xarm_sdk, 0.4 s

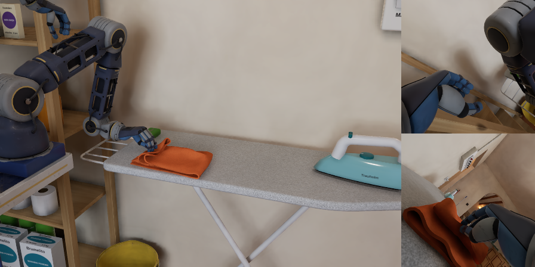R 541 -359 921, 0 -68 -73, 0 -73 68, 0, tips 14 40 102, 18 51 106, 1 45 105, -11 41 103. L 519 -54 1295, 17 -3 -98, -97 17 -17, 30, tips 13 -18 104, 18 -60 105, 3 -61 105, -11 -61 103. Camera -602 -962 1465, 88 32 -36, 35 -94 0
right.set_servo_cartesian([540.8, -358.7, 920.5, 136.8, -0.1, -0.1])
right.set_gripper_position(0)
right.move_thumb(13.7, 39.6, 101.7)
right.move_index(17.6, 50.7, 105.8)
right.move_middle(0.6, 45.3, 104.6)
right.move_ring(-10.7, 41.4, 102.5)
left.set_servo_cartesian([518.7, -53.8, 1295.4, -170.1, 0.0, -100.2])
left.set_gripper_position(316)
left.move_thumb(12.7, -18.1, 104.3)
left.move_index(17.8, -60.5, 105.0)
left.move_middle(3.4, -60.8, 105.2)
left.move_ring(-10.8, -61.3, 102.6)

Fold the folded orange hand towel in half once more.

right.set_servo_cartesian([540.1, -357.6, 918.0, 134.8, -0.3, -0.1])
right.move_thumb(18.7, 71.9, 79.7)
right.move_index(16.2, 23.3, 91.5)
right.move_middle(3.8, 34.5, 98.6)
left.set_gripper_position(314)
left.move_thumb(12.5, -17.7, 104.3)
left.move_index(17.8, -60.8, 105.0)
left.move_middle(3.3, -60.8, 105.2)
left.move_ring(-10.7, -61.3, 102.5)
